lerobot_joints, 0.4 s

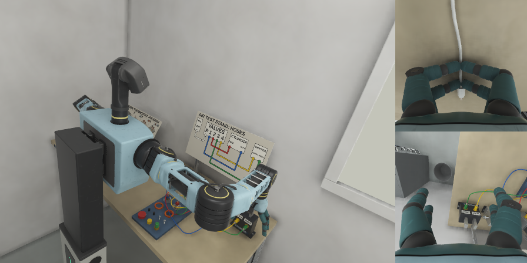R joints 67 108 -71 112 -84 85 83, 323 -507 218, -1 0 -100, -21 98 0, 112, tips 19 -66 131, 19 66 131, -19 66 131, -19 -66 131. L joints 77 81 -131 134 45 -56 150, 237 285 -5, 0 0 -100, -14 -99 0, 0, tips 19 6 111, 19 -8 111, -19 -8 111, -19 8 111. Torso joints 826. Base. Camera -380 -732 856, 72 57 -39, 66 -73 15
{"right_j1.pos": 66.6, "right_j2.pos": 108.1, "right_j3.pos": -70.9, "right_j4.pos": 112.1, "right_j5.pos": -84.5, "right_j6.pos": 84.6, "right_j7.pos": 82.8, "right_grip.pos": 100, "right_thumb_x.pos": 18.6, "right_thumb_y.pos": -66.0, "right_thumb_z.pos": 131.0, "right_index_x.pos": 18.6, "right_index_y.pos": 65.9, "right_index_z.pos": 131.0, "right_middle_x.pos": -18.6, "right_middle_y.pos": 65.9, "right_middle_z.pos": 131.2, "right_ring_x.pos": -18.6, "right_ring_y.pos": -65.9, "right_ring_z.pos": 131.2, "left_j1.pos": 77.0, "left_j2.pos": 80.6, "left_j3.pos": -131.2, "left_j4.pos": 134.0, "left_j5.pos": 45.0, "left_j6.pos": -56.2, "left_j7.pos": 150.4, "left_grip.pos": 0, "left_thumb_x.pos": 18.6, "left_thumb_y.pos": 6.0, "left_thumb_z.pos": 111.1, "left_index_x.pos": 18.6, "left_index_y.pos": -8.0, "left_index_z.pos": 111.1, "left_middle_x.pos": -18.6, "left_middle_y.pos": -7.6, "left_middle_z.pos": 111.2, "left_ring_x.pos": -18.6, "left_ring_y.pos": 7.8, "left_ring_z.pos": 111.2, "t1.pos": 825.8, "forward.pos": 0.0, "left.pos": 0.0, "turn_left.pos": 0.0}

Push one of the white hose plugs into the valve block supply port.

{"right_j1.pos": 66.6, "right_j2.pos": 108.0, "right_j3.pos": -70.9, "right_j4.pos": 112.0, "right_j5.pos": -84.5, "right_j6.pos": 84.6, "right_j7.pos": 82.8, "right_grip.pos": 100, "right_thumb_x.pos": 18.6, "right_thumb_y.pos": -66.0, "right_thumb_z.pos": 130.7, "right_index_x.pos": 18.6, "right_index_y.pos": 65.8, "right_index_z.pos": 131.1, "right_middle_x.pos": -18.6, "right_middle_y.pos": 65.8, "right_middle_z.pos": 131.3, "right_ring_x.pos": -18.6, "right_ring_y.pos": -65.6, "right_ring_z.pos": 131.3, "left_j1.pos": 73.5, "left_j2.pos": 84.2, "left_j3.pos": -124.6, "left_j4.pos": 136.9, "left_j5.pos": 47.1, "left_j6.pos": -59.5, "left_j7.pos": 147.4, "left_grip.pos": 0, "left_thumb_x.pos": 18.6, "left_thumb_y.pos": 2.2, "left_thumb_z.pos": 108.4, "left_index_x.pos": 18.6, "left_index_y.pos": -2.7, "left_index_z.pos": 107.3, "left_middle_x.pos": -18.6, "left_middle_y.pos": -2.5, "left_middle_z.pos": 107.6, "left_ring_x.pos": -18.6, "left_ring_y.pos": 2.6, "left_ring_z.pos": 107.6, "t1.pos": 826.4, "forward.pos": 0.0, "left.pos": 0.0, "turn_left.pos": 0.0}
